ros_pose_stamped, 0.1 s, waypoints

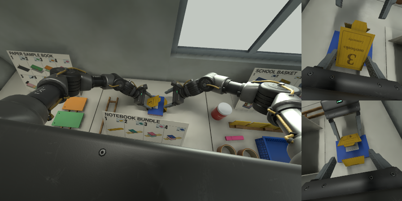R 508 -33 121, -1 64 -77, 100 2 0, 92. L 503 71 61, 2 -69 -73, -100 -2 0, 79. Base. Head 9 62. Camera 114 9 823, 46 7 -88, 15 -99 0
right_pose: {position: {x: 0.5076, y: -0.0334, z: 0.1206}, orientation: {x: -0.656, y: -0.673, z: -0.239, w: 0.242}}
right_gripper: {position: 0.0923}
left_pose: {position: {x: 0.5031, y: 0.0709, z: 0.0610}, orientation: {x: 0.664, y: -0.650, z: 0.265, w: 0.259}}
left_gripper: {position: 0.0788}
base: {forward: 0.0000, left: 0.0000, turn_left: 0.000}
head: {pan: 0.149, tilt: 1.081}

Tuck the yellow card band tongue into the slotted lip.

right_pose: {position: {x: 0.5054, y: -0.0186, z: 0.1356}, orientation: {x: -0.655, y: -0.670, z: -0.245, w: 0.251}}
right_gripper: {position: 0.0783}
left_pose: {position: {x: 0.5034, y: 0.0704, z: 0.0610}, orientation: {x: 0.665, y: -0.646, z: 0.266, w: 0.263}}
left_gripper: {position: 0.0739}
base: {forward: -0.0007, left: 0.0000, turn_left: 0.000}
head: {pan: 0.148, tilt: 1.078}
